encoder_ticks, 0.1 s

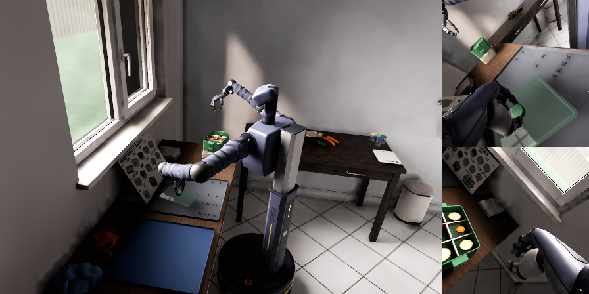R joints 88 32 -56 42 89 -84 -44, 705 -284 290, 0 0 -100, 61 79 0, 14, tips 15 32 125, 21 61 125, 4 61 126, -12 62 122, -28 63 109. L joints 78 103 -100 110 125 -60 -87, 309 428 74, -1 1 -100, -23 97 1, 12, tips 12 -28 124, 16 -67 125, 7 -43 67, -9 -40 59, -21 -40 54. Torso joints 680. Base. Camera -829 1375 1119, 59 -67 -45, -73 -68 5
3055,2409,1415,2528,3065,1091,1553,14,15,32,125,21,61,125,4,61,126,-12,62,122,-28,63,109,2930,3222,905,3301,3466,1364,1060,12,12,-28,124,16,-67,125,7,-43,67,-9,-40,59,-21,-40,54,680,0,0,2048

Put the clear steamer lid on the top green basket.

3055,2408,1415,2527,3065,1091,1552,13,15,33,124,21,61,125,4,61,126,-12,61,122,-28,63,109,2932,3199,956,3364,3417,1424,1252,0,20,-52,115,20,-42,116,7,-43,64,-9,-41,58,-21,-41,52,680,0,0,2048
